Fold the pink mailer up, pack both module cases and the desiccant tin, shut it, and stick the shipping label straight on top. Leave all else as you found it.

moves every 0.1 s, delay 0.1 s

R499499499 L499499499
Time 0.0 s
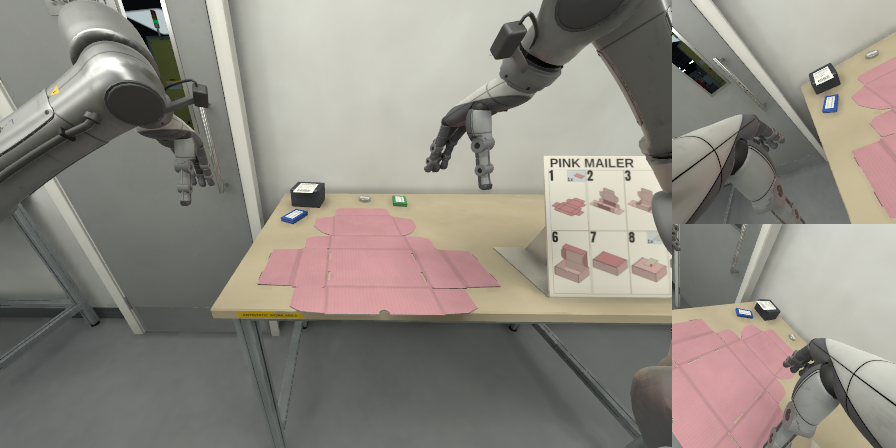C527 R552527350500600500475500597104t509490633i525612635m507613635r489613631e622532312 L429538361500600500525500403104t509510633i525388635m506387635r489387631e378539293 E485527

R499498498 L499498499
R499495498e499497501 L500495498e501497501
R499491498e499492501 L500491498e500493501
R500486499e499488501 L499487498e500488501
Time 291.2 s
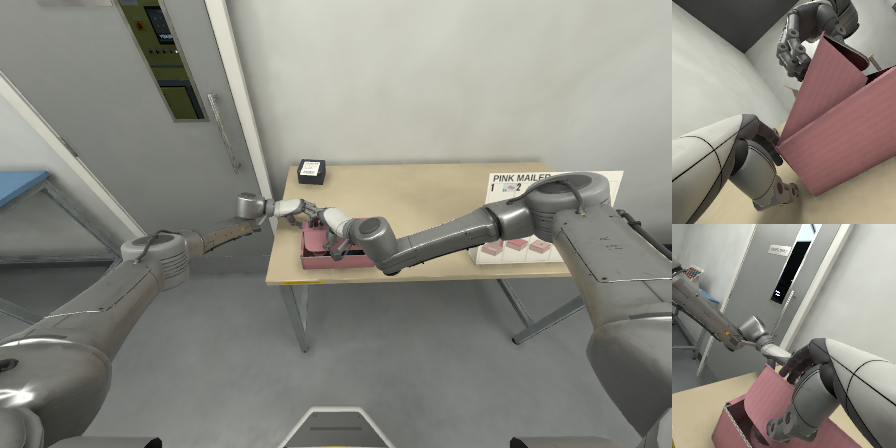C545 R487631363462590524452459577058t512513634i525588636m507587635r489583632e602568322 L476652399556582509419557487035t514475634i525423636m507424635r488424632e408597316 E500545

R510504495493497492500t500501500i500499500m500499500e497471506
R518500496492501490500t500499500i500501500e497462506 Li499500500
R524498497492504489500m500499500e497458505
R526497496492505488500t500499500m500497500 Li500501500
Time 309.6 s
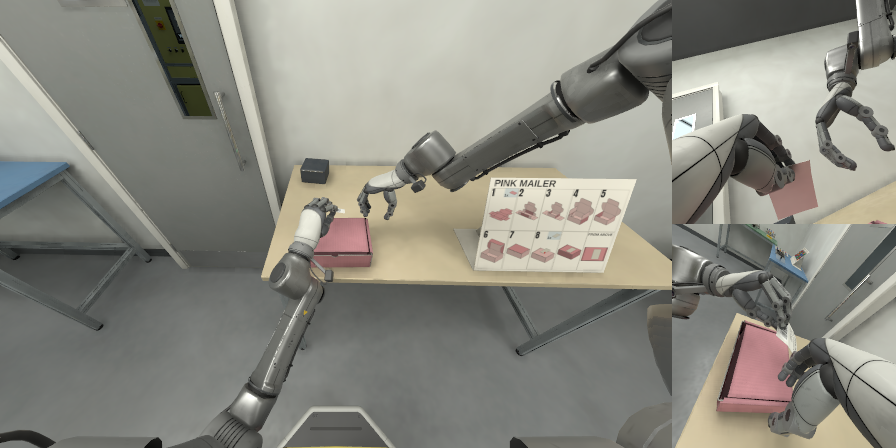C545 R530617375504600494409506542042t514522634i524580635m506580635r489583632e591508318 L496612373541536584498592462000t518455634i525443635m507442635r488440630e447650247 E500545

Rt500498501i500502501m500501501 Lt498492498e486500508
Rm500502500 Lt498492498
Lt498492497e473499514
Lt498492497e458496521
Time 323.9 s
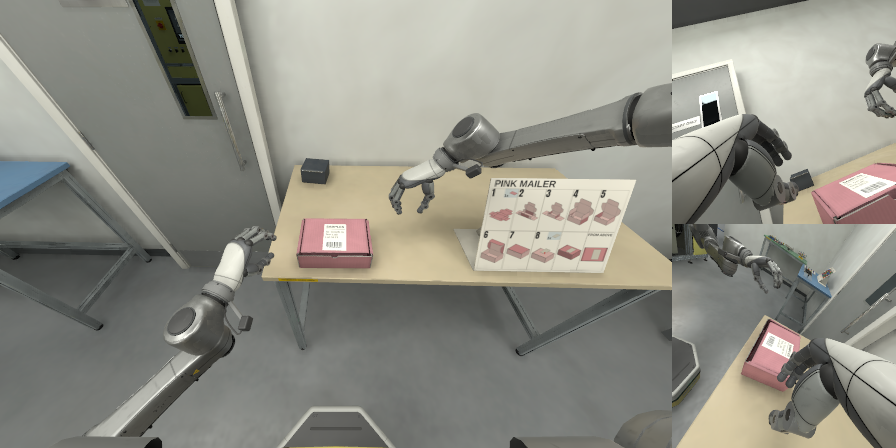C545 R554609372506600493402508518042t514521634i525580636m506580635r489581631e616518308 L454615342539553575500582442033t515474634i525425635m506424635r488424631e380630224 E500545

R503492492t499491500i500509500m500509500r500509500 L490491492t499509500i500491500m500491500r500491500
R501496496t498490500i500511500m500510500r500510500 L495496496t498510500i500490500m500490500r500490500
Rm500508500 Lt498510500i500490500m500490500r500490500
Rr500504500
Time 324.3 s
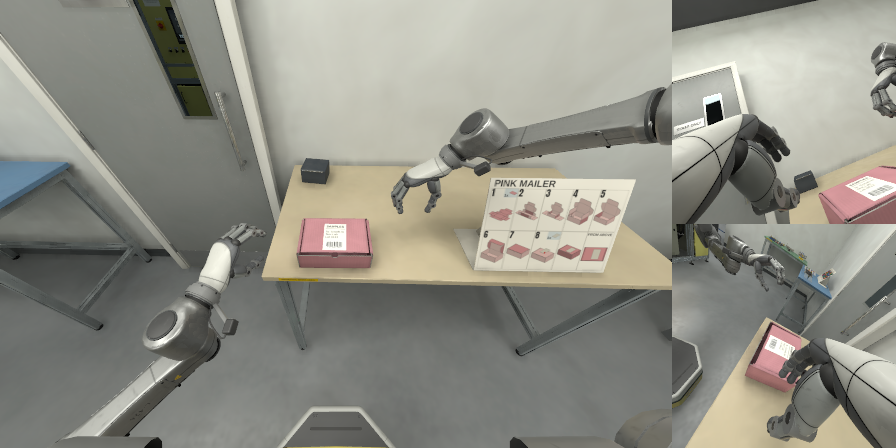C545 R555606369506600493402508518066t512510634i525593635m506592635r489593631e618518306 L451613340539553575500582442058t513486634i525412635m506412635r488411632e378628222 E500545

hold
Rt500499500
hold
L500499498
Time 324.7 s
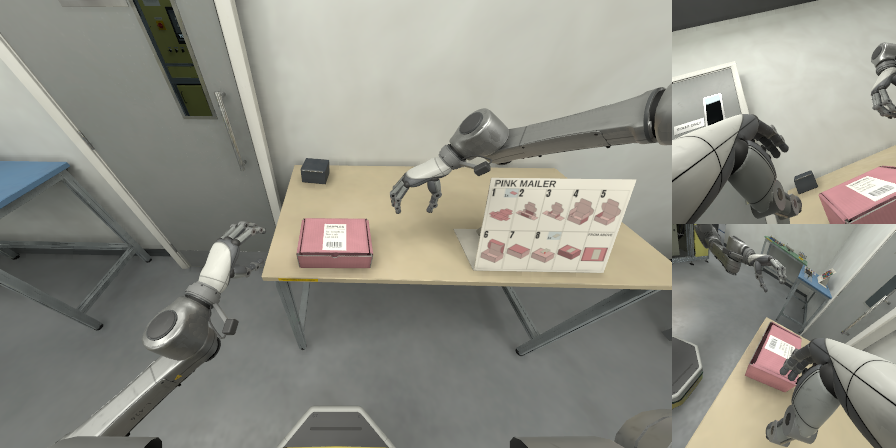C545 R555606369506600493402508518069t512508634i525594635m506594635r489594631e618518306 L451613340539553575500582442064t512489634i525409635m506409635r488408631e378628222 E500545

L500499498
hold
hold
hold
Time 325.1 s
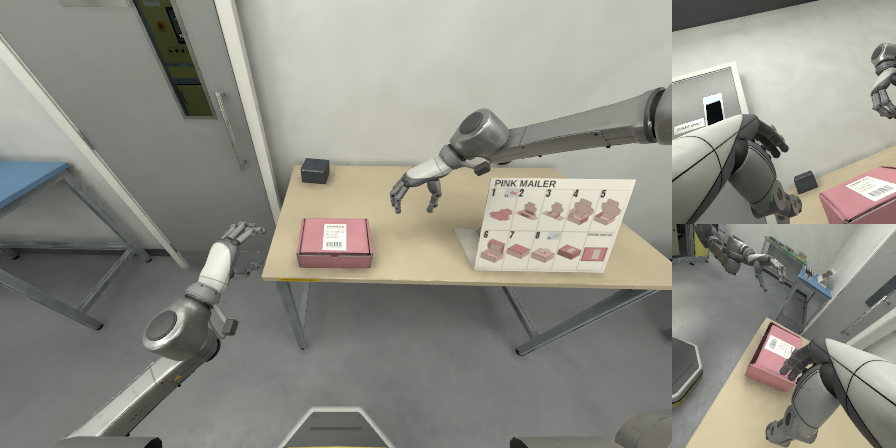C545 R555606369506600493402508518069t512508634i525594635m506594635r489594631e618518306 L451612339539553575500582442064t512489634i525409635m506409635r488408631e378628222 E500545

hold
hold
hold
hold
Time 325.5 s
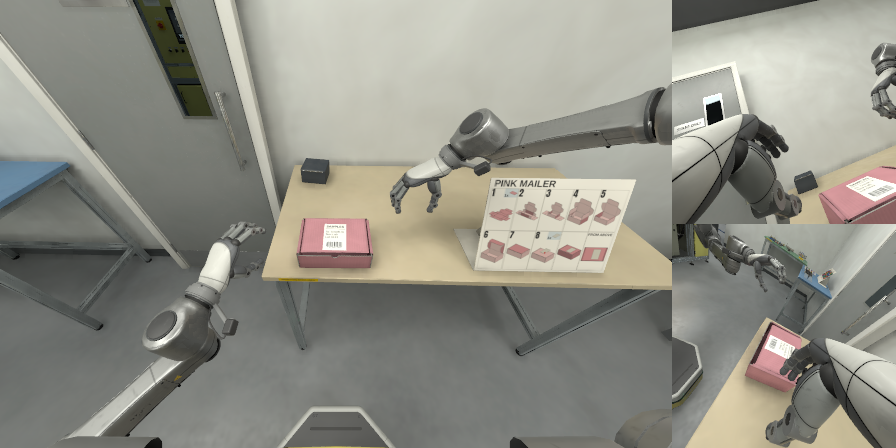C545 R555606369506600493402508518069t512508634i525594635m506594635r489594631e618518306 L451612339539553575500582442064t512489634i525409635m506409635r488408631e378628222 E500545

done
